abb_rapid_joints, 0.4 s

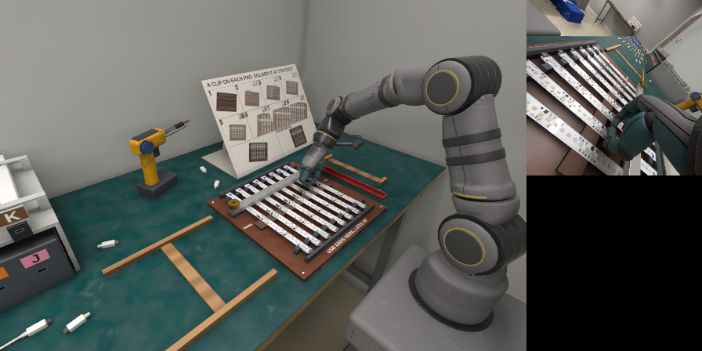R joints 16 22 -2 100 39 73 -121, 447 -23 16, 0 0 -100, 8 100 0, 0, tips 15 33 91, 16 45 92, 6 37 55. Torso joints 378. Base. Camera 58 531 450, 62 -59 -52, -68 -73 2
MoveAbsJ [16.5,22.2,-2.3,99.6,38.6,73.0,-120.5], vmax, fine, tool0;
g_MoveTo 0.0;
Set_thumb [14.5,32.7,90.6];
Set_index [15.7,45.3,91.7];
Set_middle [5.5,37.1,55.2];
Set_torso [378.1];
Set_base [0.0,0.0,0.0];

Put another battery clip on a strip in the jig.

MoveAbsJ [16.5,22.6,-2.4,99.8,38.7,72.4,-121.1], vmax, fine, tool0;
Set_thumb [14.8,36.2,89.0];
Set_index [16.6,42.4,90.0];
Set_middle [5.5,37.1,55.1];
